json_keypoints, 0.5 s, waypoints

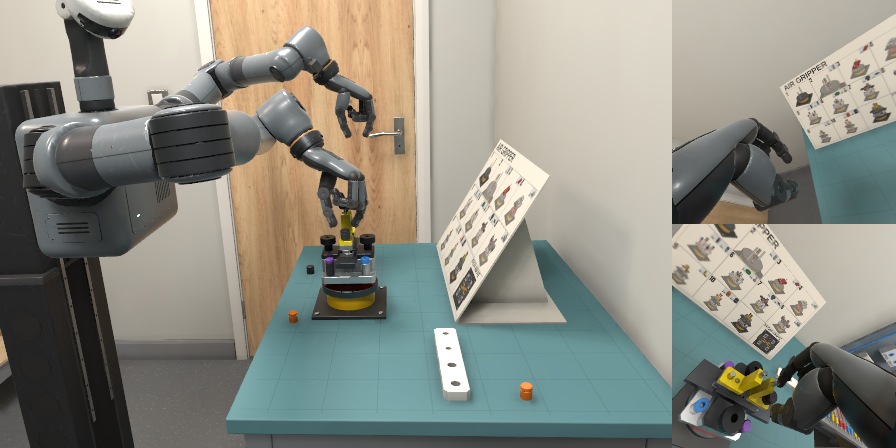R 500 -40 185, -2 -19 -98, 98 -17 2, 12, tips 16 27 123, 25 66 125, 6 44 74, -13 40 66. L 513 294 303, 0 0 -100, -95 -30 0, 12, tips 17 -27 123, 25 -66 125, 6 -44 75, -13 -41 67. Base. Camera 584 -1019 467, -10 95 -28, 99 8 -6
{"right": {"points": [502.3, -16.4, 302.8, 484.7, -36.7, 184.8, 515.9, -42.3, 185.3], "thumb": [16.5, 26.8, 123.4], "index": [25.2, 65.8, 124.6], "middle": [5.6, 44.1, 74.5], "ring": [-13.1, 40.3, 66.5]}, "left": {"points": [512.6, 294.9, 422.9, 497.5, 289.7, 302.9, 528.0, 299.2, 302.9], "thumb": [17.1, -26.6, 123.1], "index": [25.3, -66.2, 124.8], "middle": [5.6, -43.8, 74.7], "ring": [-13.1, -40.5, 66.9]}, "base": [0.0, 0.0, 0.000]}

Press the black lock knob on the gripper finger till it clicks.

{"right": {"points": [503.0, -17.5, 303.1, 487.8, -37.6, 185.1, 512.7, -42.0, 185.4], "thumb": [16.5, 31.7, 123.4], "index": [24.2, 61.8, 124.6], "middle": [5.6, 44.1, 74.7], "ring": [-13.1, 40.4, 66.6]}, "left": {"points": [512.2, 295.8, 422.9, 497.5, 290.7, 302.9, 527.1, 300.0, 302.9], "thumb": [16.2, -26.4, 123.2], "index": [24.9, -65.8, 124.8], "middle": [5.6, -43.3, 74.7], "ring": [-13.1, -40.5, 67.0]}, "base": [-0.1, 0.0, -0.001]}
